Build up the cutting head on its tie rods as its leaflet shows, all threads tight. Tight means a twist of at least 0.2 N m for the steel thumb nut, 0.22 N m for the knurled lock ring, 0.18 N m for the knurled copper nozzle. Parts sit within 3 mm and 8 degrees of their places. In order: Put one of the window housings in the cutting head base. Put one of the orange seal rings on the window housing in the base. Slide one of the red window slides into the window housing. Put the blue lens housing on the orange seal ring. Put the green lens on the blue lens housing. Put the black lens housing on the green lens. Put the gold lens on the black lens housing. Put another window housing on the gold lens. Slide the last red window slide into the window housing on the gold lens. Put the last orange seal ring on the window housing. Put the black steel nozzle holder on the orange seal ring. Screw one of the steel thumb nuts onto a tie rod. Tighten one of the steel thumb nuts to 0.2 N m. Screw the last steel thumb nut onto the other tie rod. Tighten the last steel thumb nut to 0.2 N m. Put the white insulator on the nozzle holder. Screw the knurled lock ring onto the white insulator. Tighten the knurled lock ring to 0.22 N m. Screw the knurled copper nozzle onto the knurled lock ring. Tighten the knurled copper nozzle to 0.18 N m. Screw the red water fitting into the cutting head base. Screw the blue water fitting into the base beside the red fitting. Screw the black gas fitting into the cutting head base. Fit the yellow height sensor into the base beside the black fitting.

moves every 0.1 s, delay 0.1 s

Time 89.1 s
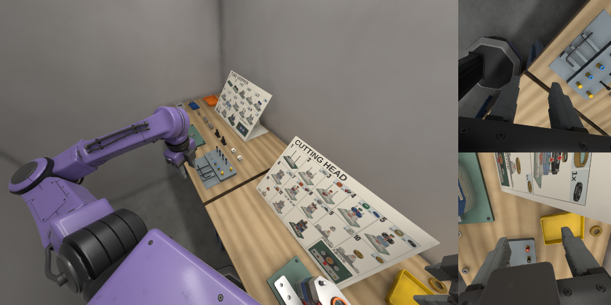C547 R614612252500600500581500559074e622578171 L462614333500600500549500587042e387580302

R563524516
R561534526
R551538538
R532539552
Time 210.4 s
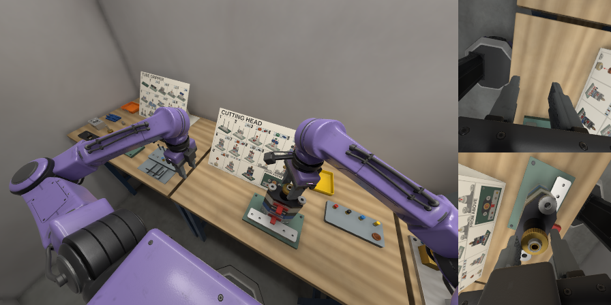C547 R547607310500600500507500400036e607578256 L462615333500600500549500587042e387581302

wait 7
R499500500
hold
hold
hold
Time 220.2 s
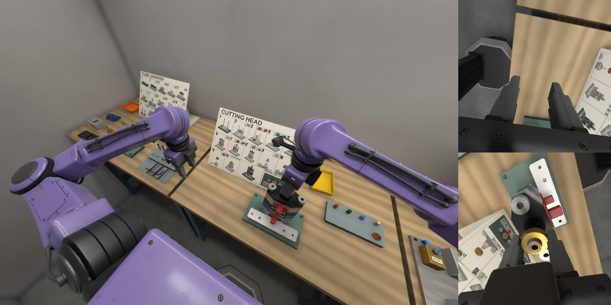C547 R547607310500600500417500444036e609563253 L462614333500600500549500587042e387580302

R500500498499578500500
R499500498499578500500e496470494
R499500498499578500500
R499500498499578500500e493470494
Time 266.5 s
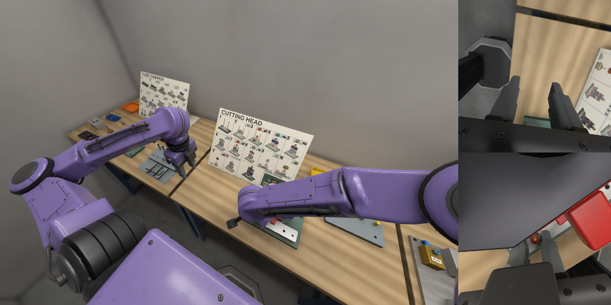C547 R531646303526595519559500419021e567531262 L463615333500600500549500587042e387580302

R520470447499496501500e528467464
R536479444498496501500e539472459
R551488452498495502500e550481457
R565498469498495502500e560494458
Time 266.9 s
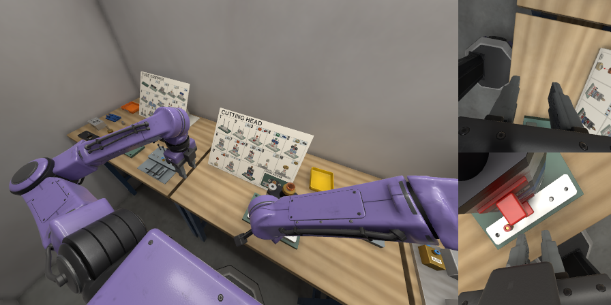C547 R539636287523595519562501422021e580521249 L463615333500600500549500587042e388581302

R574504485497495502510e564506458
R577508499497495501500e563515459
R578509508498496501500e557521459
R576510514498496501500e550524462
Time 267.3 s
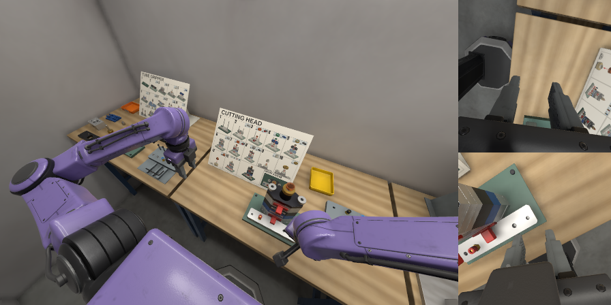C547 R562637282519596518567501426031e600525234 L462615333500600500549500587042e387581302

R576510519498496501500e542526466
R576511523498496501500e535527472
R576511525499496500500e530528477
R576511525499496500500e525528482
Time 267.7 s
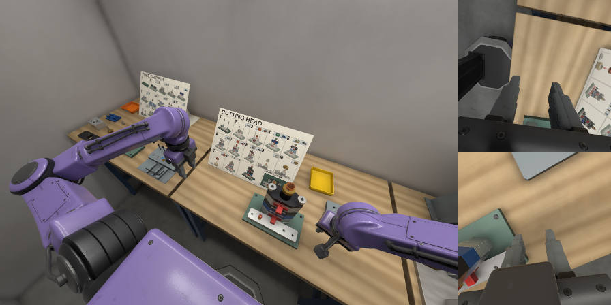C547 R587640289516597517571501429031e614534224 L462614333500600500549500587042e387581302

R576510525499495500500e521528488
R576510525498496500500e517528494
R575511525498496501500e514528500
R569512523499497501500e511527505
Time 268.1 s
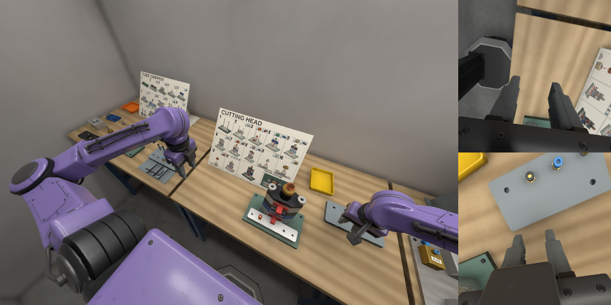C547 R612643297514598516574500433031e620543221 L462615333500600500549500587042e387581302

R561512521499496500500e508524508
R543513514
R525513508500498500500
R511510503500499500500
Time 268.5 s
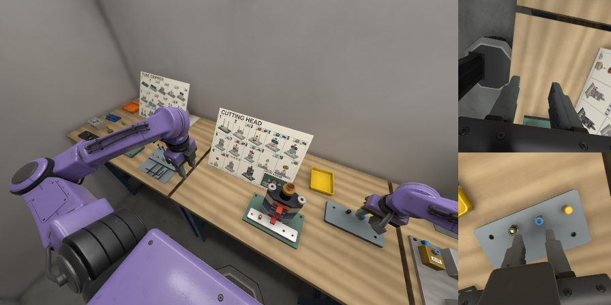C547 R630647303513598515577500436031e622550223 L462615333500600500549500587042e387581302

hold
hold
hold
R501503501
R502505503
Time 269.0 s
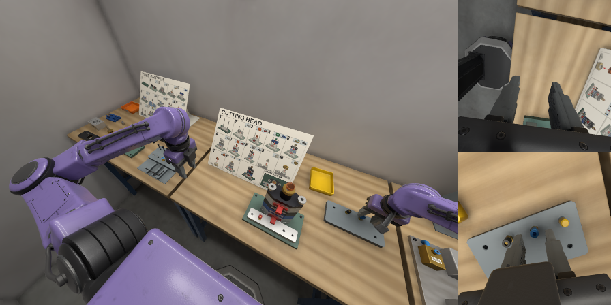C547 R632649304512598515577500437031e623551224 L462615333500600500549500587042e387581302

R503510503
R502514503
R501515501
R500514500
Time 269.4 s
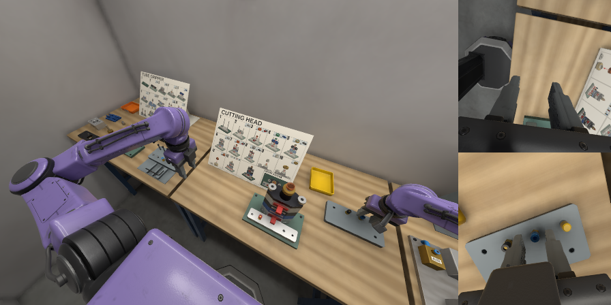C547 R633653305512598515577500436031e622553226 L462615333500600500549500587042e387581302

R500509500
hold
hold
R500500500500500500469
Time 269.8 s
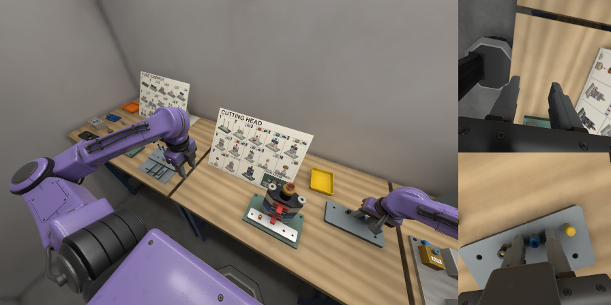C547 R633656305513598515577500436031e622554227 L462615333500600500549500587042e387581302

hold
hold
hold
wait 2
R500495500
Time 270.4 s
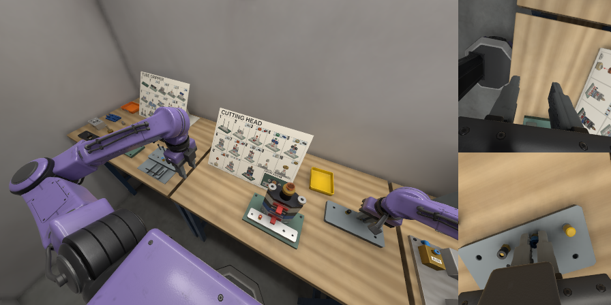C547 R633656305512598515577500436012e622554227 L462615333500600500549500587042e387581302

R500491500
R500485499e501495492
R497482498e501493490
R488474493e500487485
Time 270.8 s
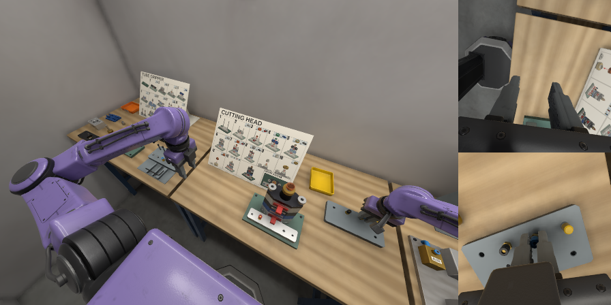C547 R633652305513598515577500436012e623553225 L462615333500600500549500587042e387580302

R476468487e498479481
R460466479e497474475
R446467472e494472475
R436473470e492472479
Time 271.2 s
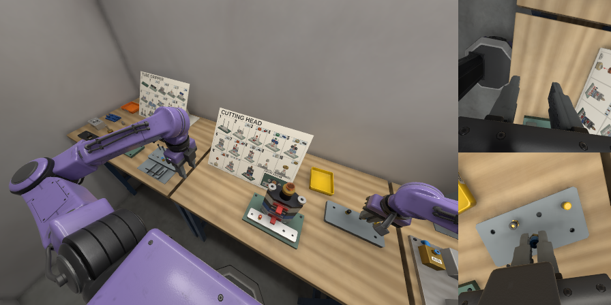C547 R622641299513598516577500436012e622545218 L462615333500600500549500587042e387580302

R430478471e489473487
R427485475e486474499
R425489478e482473510
R423493483e478473521
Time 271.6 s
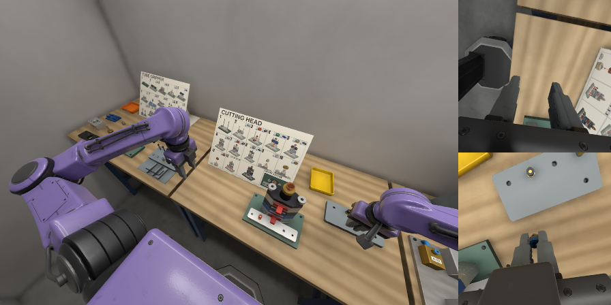C547 R598635291513598516577500436012e617536216 L462615333500600500549500587042e387580302

R422495486e473474530
R421498487e468476537
R421499488e463477541
R421500489e457479543
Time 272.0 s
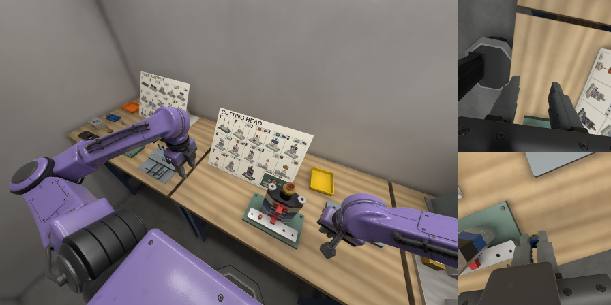C547 R572633286513598516577499436012e607527227 L462615333500600500549500587042e387580302

R421500489e452482543
R420500491e447486542
R421501494e444490541
R423505505e442499543
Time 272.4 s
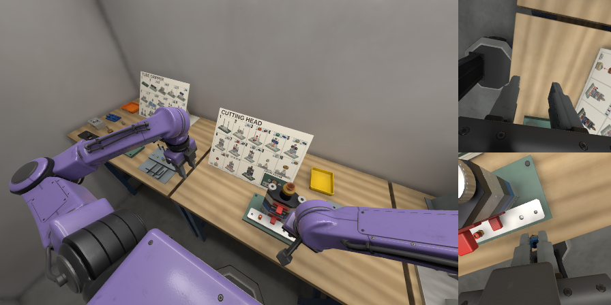C547 R546633283514598516577499436012e589521242 L462614333500600500549500587042e387580302

R428509518e445509544
R444515539e456521544
R462520554e470530541
R480524560e481535536
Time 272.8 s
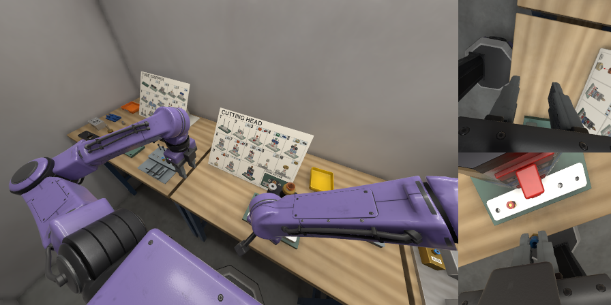C547 R526637293513598515577499436012e574526256 L463615333500600500549500587042e388580302

R490526554e487535530
R496525537e490527521
R498521519e493519514
R499514506
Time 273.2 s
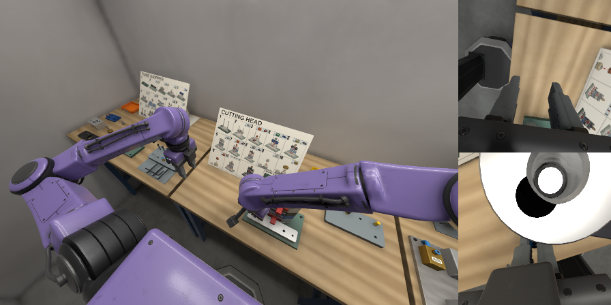C547 R524645307513598515577499436012e569536264 L462614333500600500549500587042e387580302

hold
hold
hold
R500503500
R500505500
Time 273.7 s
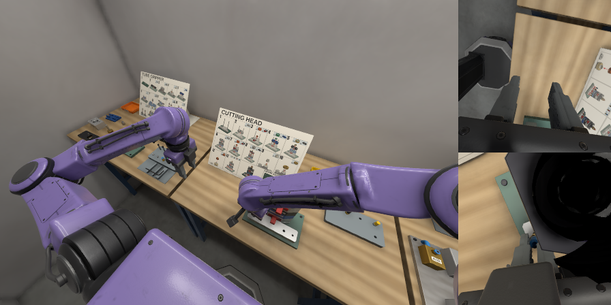C547 R524647308512598515577500436012e569537265 L462614333500600500549500587042e387580302

R500507500
R500508500
R500508500
R500507499
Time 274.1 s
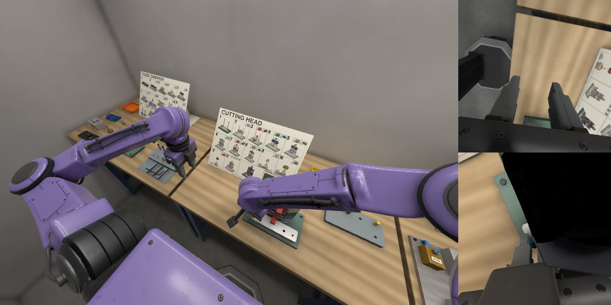C547 R524649308513598515577500436012e568538266 L462614333500600500549500587042e387580302

R500505500
hold
hold
R500503500
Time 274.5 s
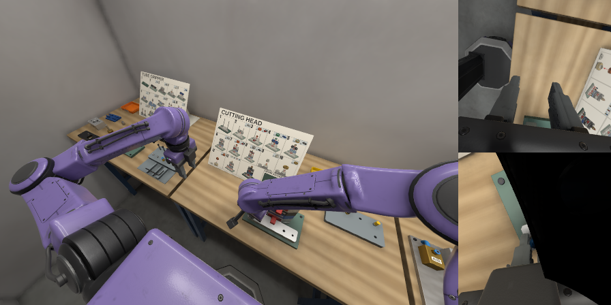C547 R524651308513598515577500436012e568539267 L462614333500600500549500587042e387580302

R500505500
R500507500
R500509500
R500511500
R500513500
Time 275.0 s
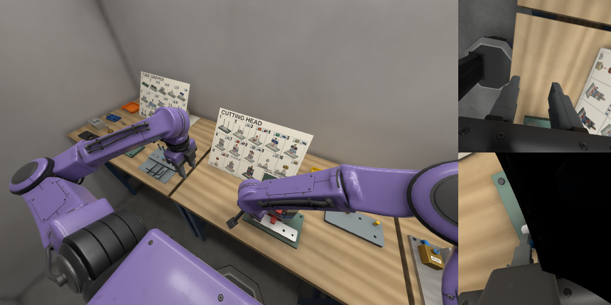C547 R524651309513598516577500436012e567539268 L462614333500600500549500587042e387581303

hold
hold
hold
hold
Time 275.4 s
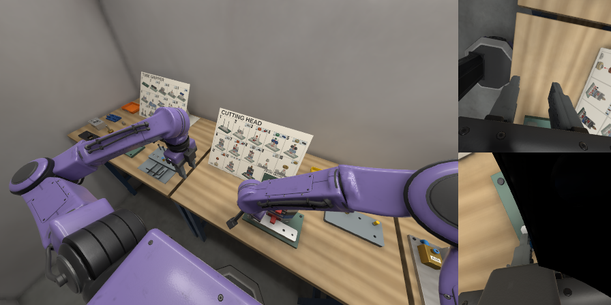C547 R524652309513598516577500436012e567539268 L462614333500600500549500587042e387581303

R500508500499499501506
R500505500
R500501500e504503501
R500498500e504501500
Re503501500
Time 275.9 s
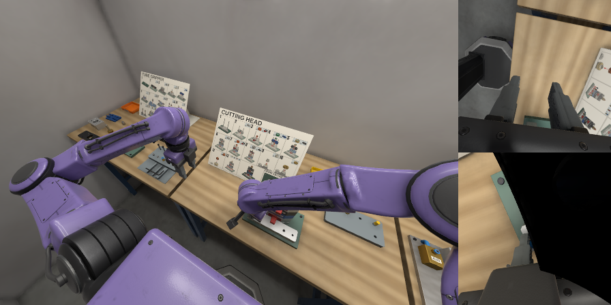C547 R524651308513598516577500437013e568539267 L462614333500600500549500587042e387580302

R500498500500500500500
hold
hold
hold
R500498500500500500510
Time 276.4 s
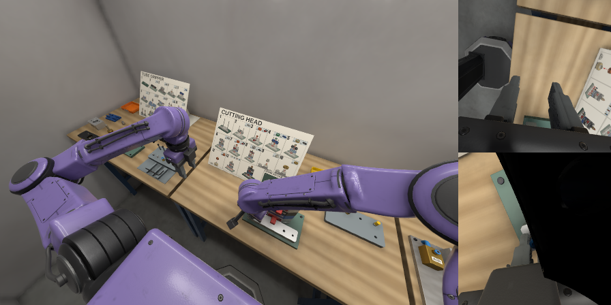C547 R524651308512598515577500437013e568539267 L462614333500600500549500587042e387580302

R500498500500500500508
hold
hold
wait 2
R500494500
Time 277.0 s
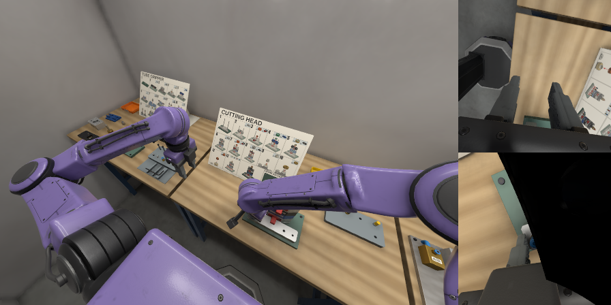C547 R524651308512598515577500437021e568539267 L462614333500600500549500587042e387580302

R500487498
R502476491500498500500
R505471480501496499500e514477483
R514474463501493499500
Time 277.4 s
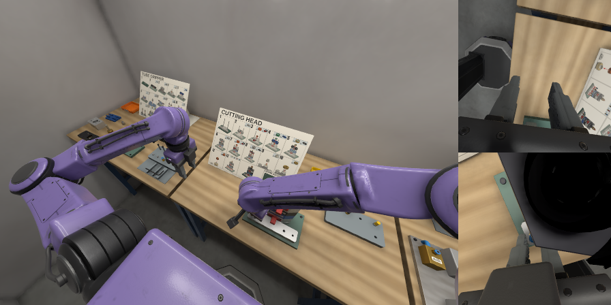C547 R524645305512598516579500438021e570534263 L462615333500600500549500587042e387580302

R524482449502491499500
R541489445501490499500e534473464
R554493451501489499500e544479459
R566495463501489498500e555488455
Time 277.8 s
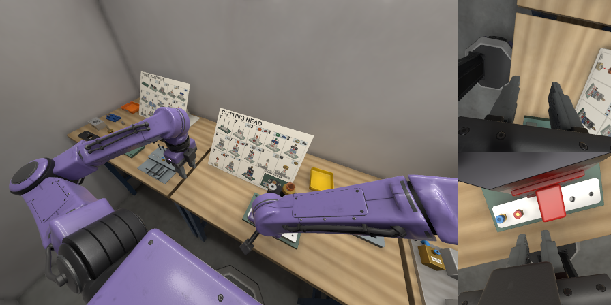C547 R535639289512597520585501447021e581525252 L463615333500600500549500587042e388581302

R572497475501489499511e559496451
R575499488501489498500e561505449
R575502499502489499500
R575505511502489498500
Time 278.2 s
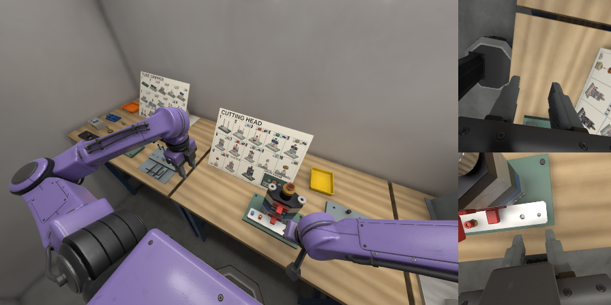C547 R559638283509597523591501459032e601525235 L462615333500600500549500587042e387581302

R574507520502489498500e543524460
R573508528501489498500e535526469
R572509532501490498500e530529476
R572509534502490499500
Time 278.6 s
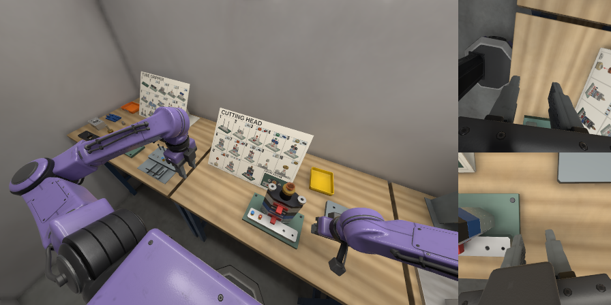C547 R583641291507596526596501471032e614534223 L462614333500600500549500587042e387581302

R572509534502491499500
R572510534502491499500
R570511533502492498500e515530500
R564511531502492498500e514531503
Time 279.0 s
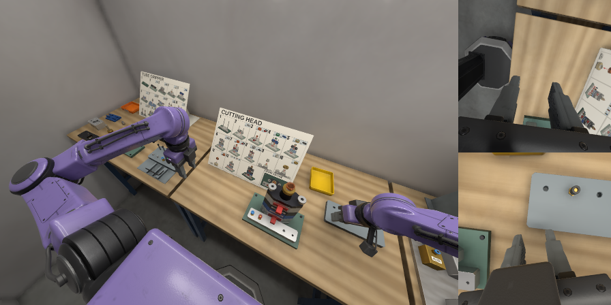C547 R607643303505596529598501482032e620543220 L462614333500600500549500587042e387580302

R556512527502492499500
R540513519502492499500
R524513511502494499500
R510510504501496499500
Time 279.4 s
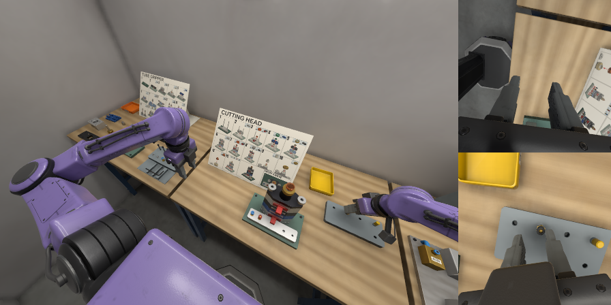C547 R621648310502595531600500491032e623552221 L462615333500600500549500587042e387581302

hold
hold
hold
hold
R500506501
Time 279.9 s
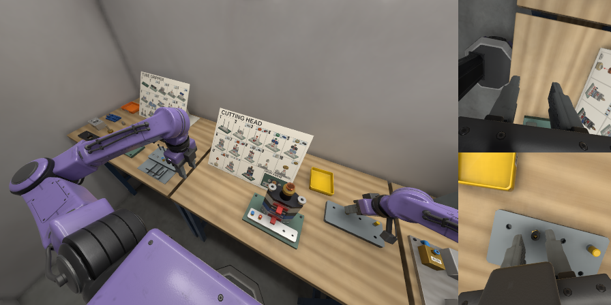C547 R623649310503595531600500493032e624553222 L462615333500600500549500587042e387581302

R501512502
R501517502
R501518501
R500513501
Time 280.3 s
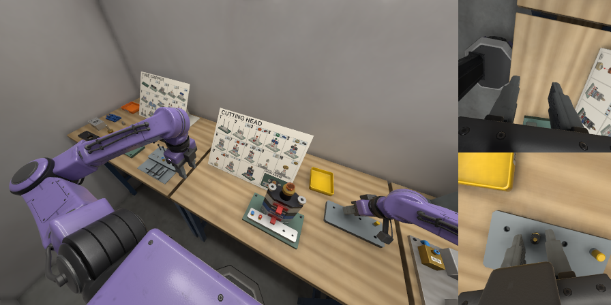C547 R623654311503595531600500492032e624555224 L462615333500600500549500587042e387581302

hold
R500501500
R500499500501500500469
hold
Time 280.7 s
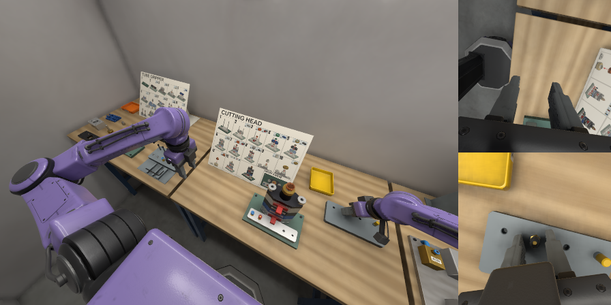C547 R623656311503595531600500492020e624555225 L462615333500600500549500587042e387581302

R500500500
hold
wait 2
R500496500
R499492499
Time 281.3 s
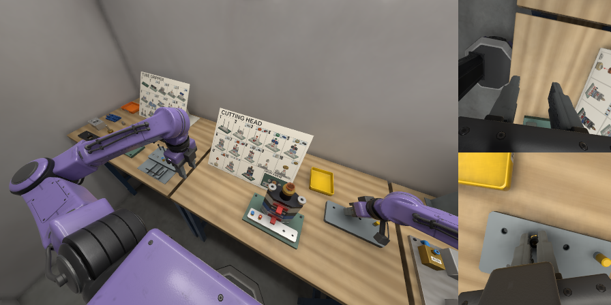C547 R623656311503595532600500493012e624555225 L462615333500600500549500587042e387581302

R496487497
R491486494
R478485486e500489486
R464485478
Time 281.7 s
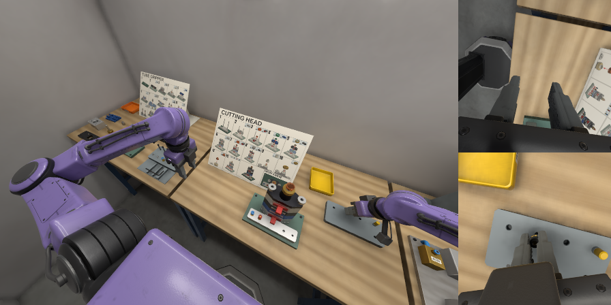C547 R620651309503595532600500492012e623552222 L462615333500600500549500587042e387581302

R449484469
R439484464e494476484
R432485461e492476488
R429486463e491478495
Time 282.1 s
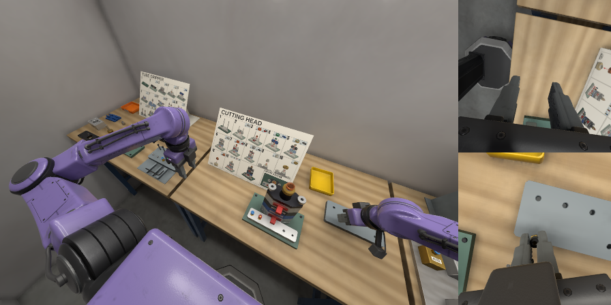C547 R601646298503595532600499492012e622545216 L462615333500600500549500587042e387580302

R427488468e487478507
R425490475e483478522
R422495486e477481542
R421500497e470485557
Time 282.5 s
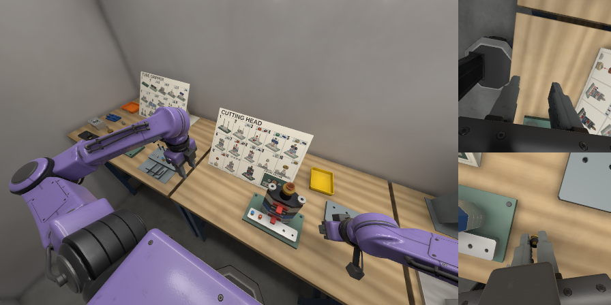C547 R577642289503595532600499492012e617537222 L462614333500600500549500587042e387580302

R426506507
R435509512
R454512511
R473513506
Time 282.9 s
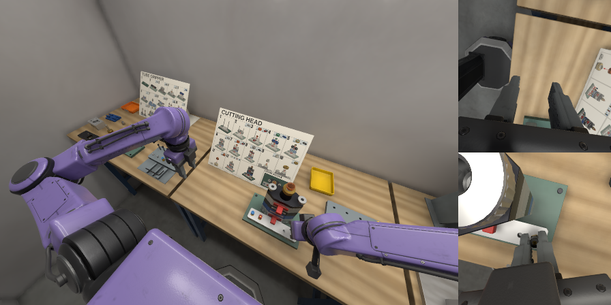C547 R555644292503595531600499492012e605535242 L463615333500600500549500587042e388580302

R489510503
hold
hold
hold
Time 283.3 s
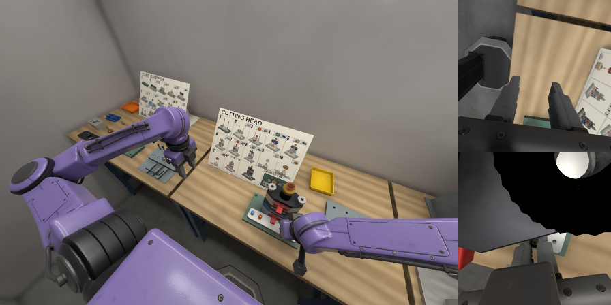C547 R551647293503595532600500492012e603536246 L462614333500600500549500587042e387580302

hold
hold
R500503499
R501505499
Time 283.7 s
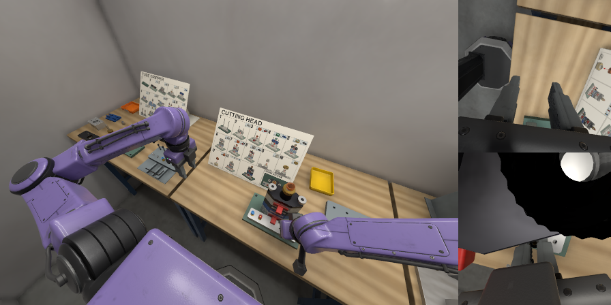C547 R552647293503595532600500493012e603537246 L462614333500600500549500587042e387580302

R500508499
R500508500
R500508500
R500507500
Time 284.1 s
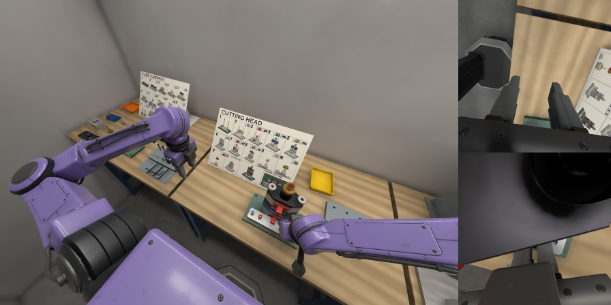C547 R552649293503595532600500493012e603538247 L462614333500600500549500587042e387580302

hold
hold
R500501500
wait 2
R500503500
